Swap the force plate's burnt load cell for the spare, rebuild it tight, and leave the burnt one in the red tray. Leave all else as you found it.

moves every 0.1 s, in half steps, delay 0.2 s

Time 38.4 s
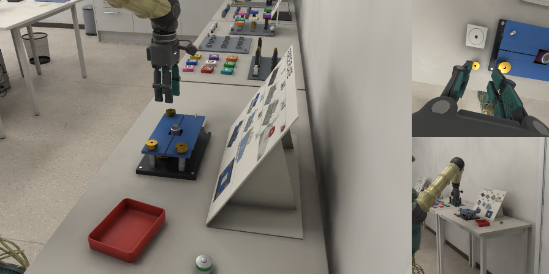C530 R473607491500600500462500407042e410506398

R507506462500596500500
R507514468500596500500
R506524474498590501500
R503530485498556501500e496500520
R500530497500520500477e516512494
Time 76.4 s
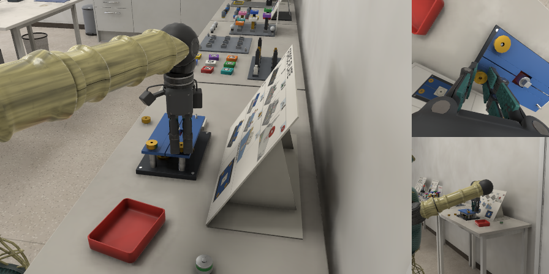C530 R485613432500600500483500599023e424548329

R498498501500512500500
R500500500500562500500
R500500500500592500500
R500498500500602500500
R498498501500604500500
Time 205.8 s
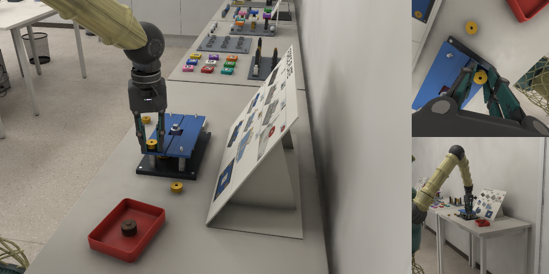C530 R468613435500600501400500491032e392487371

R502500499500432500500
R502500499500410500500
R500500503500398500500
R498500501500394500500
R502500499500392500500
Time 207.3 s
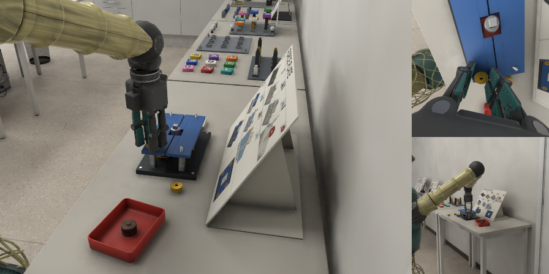C530 R468613435500600500584500445033e410516337

R498500501499392498500
R500500500499394498500
R501500502498396501500
R501500502498396501500
R498500501500396500500
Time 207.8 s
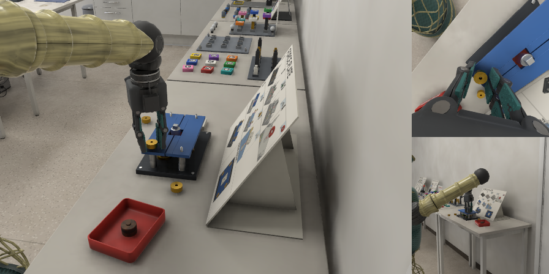C530 R468613435501600500590499543033e415528330

R498500501500396500500
R500500500499396498500
R500500500499398498500
R498500501500398500500
R500500500500420500500
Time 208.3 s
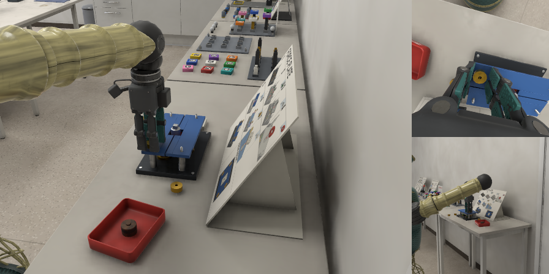C530 R468613435500600500514500599033e418538327

R500502500500462500500
R498500501500490500500
hold
R500500500500500500486
hold
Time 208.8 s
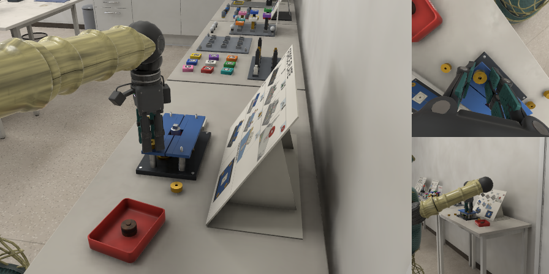C530 R468613435500600500468500595033e420542325

hold
hold
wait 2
R498500501500544500490
R500500503500590500500
R500500503500604500500
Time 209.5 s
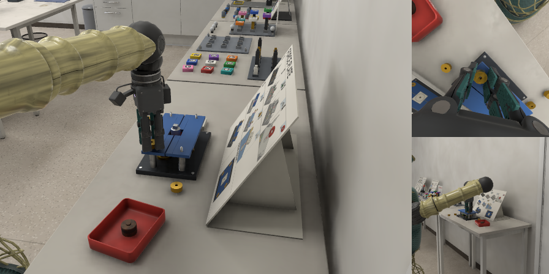C530 R468613435500600500468500595025e420542325

R498500501500604500500
R498500501501604502500
R498500501501604502500
R498500501500604500500
R498500501500604500500
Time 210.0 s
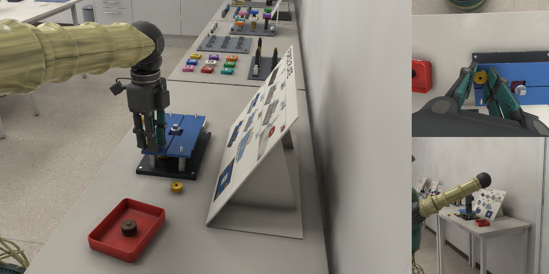C530 R468613435500600500556500583024e417534328

R498500501500604500500
R498500501500606500500
R498500501501606502500
R498500501501608502500
R498500501500610500500e479450531
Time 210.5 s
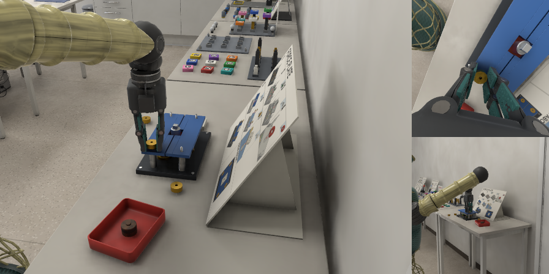C530 R468613435500600500600500498024e414524333

R498500501500610500504
R498500501500608500500
R498500501500608500500
R498500501500610500500e474446546
R498500501501610502500
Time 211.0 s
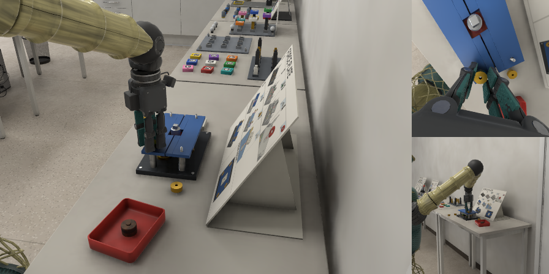C530 R468613435500600500549500413024e408511340

R498500501501610502500
R498500501498610501500
R498500501498610501500e468448567
R498500501500610500500
R498500501498610501500
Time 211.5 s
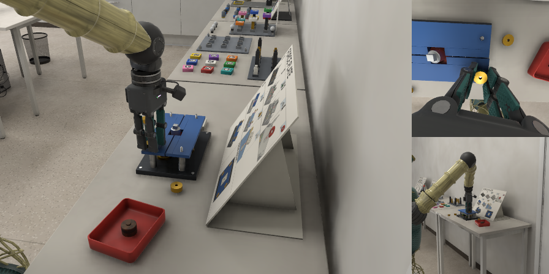C530 R468613435500600500449500414024e401498353

R498500501498610501500
R498500501498580501510
R498500501498532501509
R498500501499480498500e515518468
R500498500499438498500
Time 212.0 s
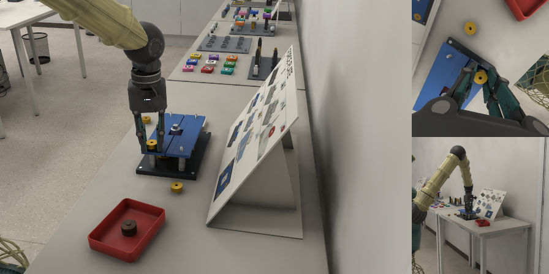C530 R468613435500600501400500492025e393487370

R502500499500414500500
R501500502500400500500
R500500503500394500500
R500500500500392500500
R500500500500392500500
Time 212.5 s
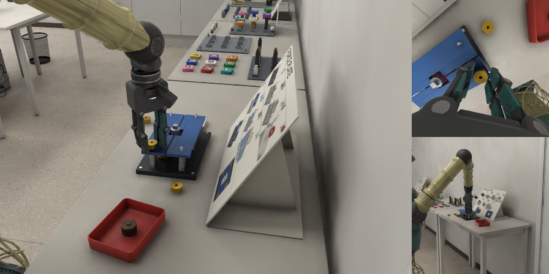C530 R468613435500600500420500440033e399495357

R500500500499392498500
R500500500499394498500
R500500500500400500500e516532473
R500500500500406500500
R498500501500404500500e514532477
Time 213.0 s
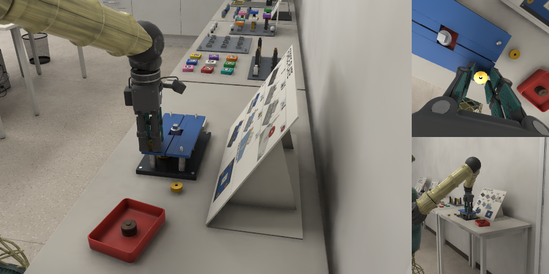C530 R468613435500600500510500401033e407509342

R498500501500396500500
R500500500500392500500
R500500500499392498500
R500500500499392498500
R498500501500392500500
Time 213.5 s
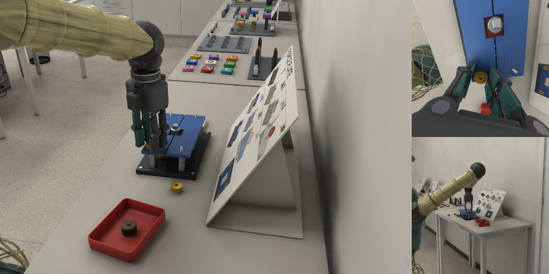C530 R468613435500600500587500451033e412519335

R498500501498392501500
R500500500500394500500
R501500502500398500500
R500502500499398498500
R500500500499396498500
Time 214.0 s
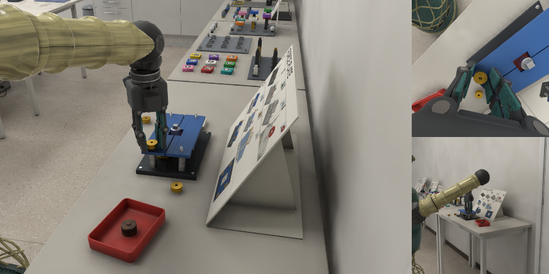C530 R468613435500600500587500549033e416531329

R498500501500396500500
R500500500500396500500
R500500500499396498500
R500500503499416498486
hold
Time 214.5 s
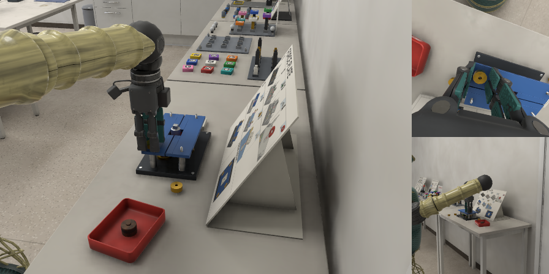C530 R468613435500600501507499600033e419540326

R500500500500512500500
R498500501500560500500
R498500501501590502500
R498500501501602502500
R498500501501604502490
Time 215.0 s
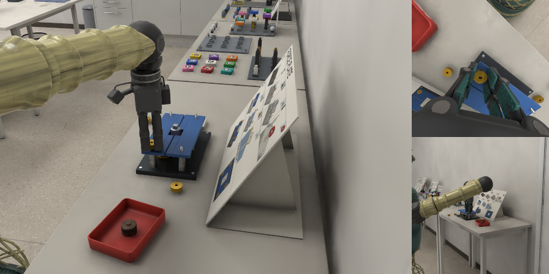C530 R468613435501600500490500600025e419541326

R498500501500604500500
R498500501500602500500
R498500501501602502500
R498500501501602502500
R498500501500602500500
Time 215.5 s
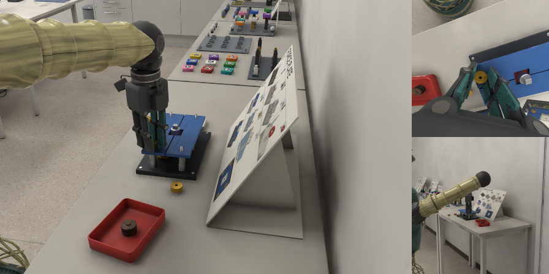C530 R468613435500600500577500564025e417532329

R500500503500602500500
R500500503500604500500
R500500503501604502500
R500500503501602502500
R500500503500602500500
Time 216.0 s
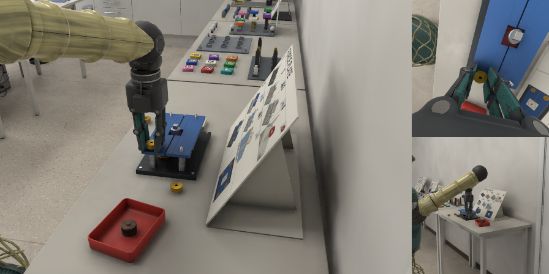C530 R468613435500600500596500472025e413522334

R500500503500602500500
R500500503500602500500
R500500503501602502500
R500500503501602502500
R500500503500602500500
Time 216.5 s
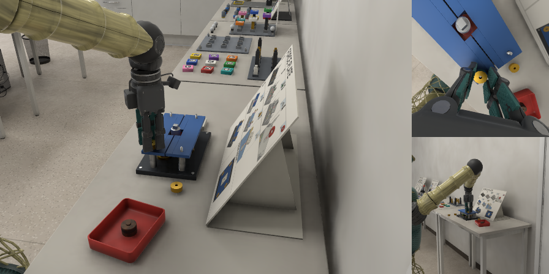C530 R468613435500600499531499405025e408510342

R498500501500602500500e471448552
R498500501500602500500
R498500501500604500500
R498500501500604500500
R498500501500592500500
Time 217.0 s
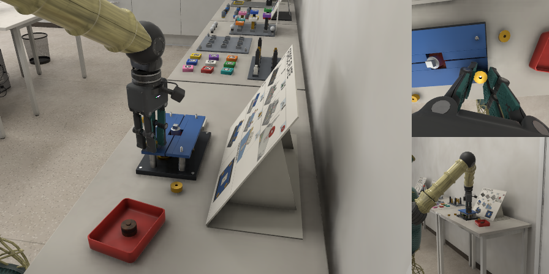C530 R468613435499600500439500421025e401498354

R498500501500478500500
R500498503500440500504
hold
hold
hold
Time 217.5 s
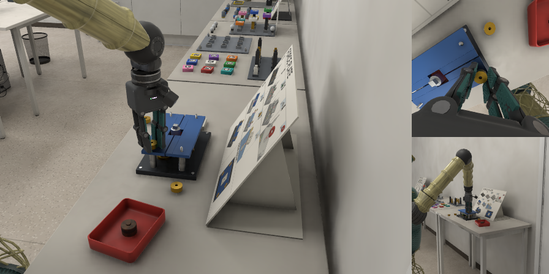C530 R468613435500600500418500443023e399494358

R500500500500500500500
hold
hold
hold
R500500500500500500519
hold
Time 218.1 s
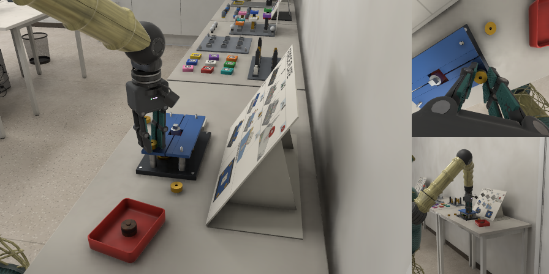C530 R468613435499600500418500443023e399495358

hold
hold
hold
hold
R500480503500498500500
R500462500500490500500
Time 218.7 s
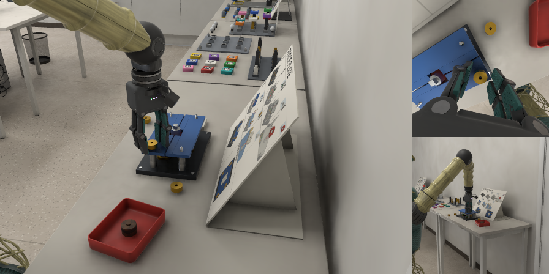C530 R468613435499600500418500443042e399495358

R508462488500456500500
R519476476500420500500
R528492465500402500500
R530498464500398500500
R527498464500398500500
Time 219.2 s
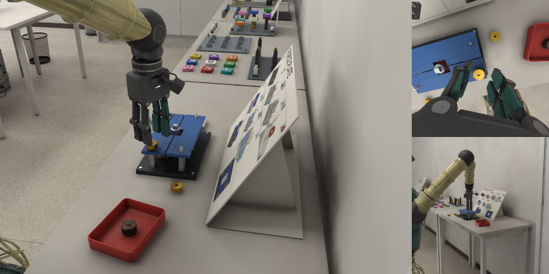C530 R470606433500600500441500419042e399498349

R528500462500400500500
R530504464500400500500e519552452
R528508465500398500500e516550457
R525516468500398497500
R520528472500398497500
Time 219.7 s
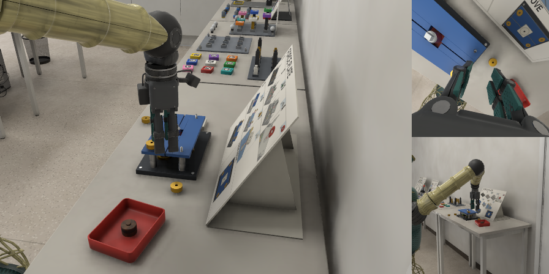C530 R478606422499600500533501405042e406513333

R516536481499398498500
R509544489499406498500
R503556497500438500500
R500562500500472500500
R500542500
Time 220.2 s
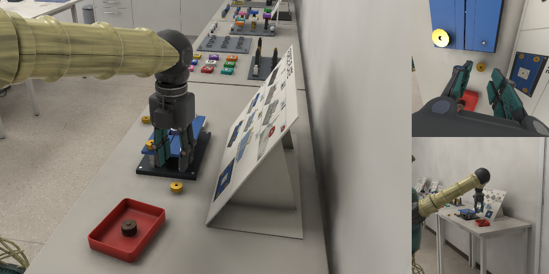C530 R483614416500600500596500472042e412528323

hold
hold
hold
hold
R500518500
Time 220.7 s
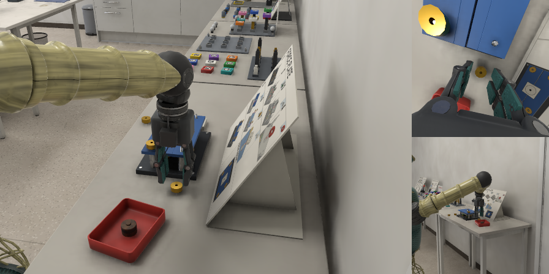C530 R483623415500600500599500484042e414533323

R499534498
R502536499
R502524499
R498512501
hold
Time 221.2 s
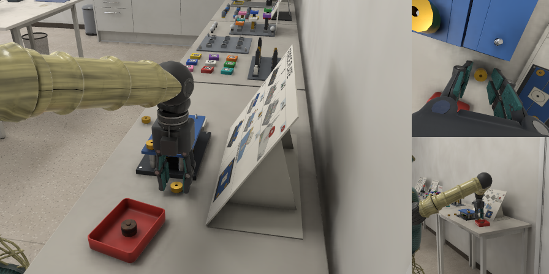C530 R483628415500600500599500483042e415535323

hold
R500500500500500500477
hold
hold
hold
